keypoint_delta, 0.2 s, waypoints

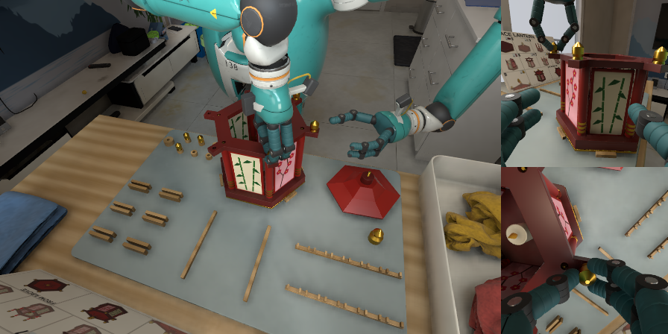R 17 343 348, 1 100 -2, 42 -2 -91, 6, tips 0 -12 145, 12 11 146, -12 10 146. L 194 405 456, -98 0 -19, -19 0 98, 89, tips 0 54 145, 12 -53 146, -12 -53 147. Base. Camera 1340, -5 74 67, 100 7 0

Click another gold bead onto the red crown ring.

R500498500502500496498500504t500499499i500499500m500499500 L500500501499501502502501493t500500500i500499500m500499500 B500500500
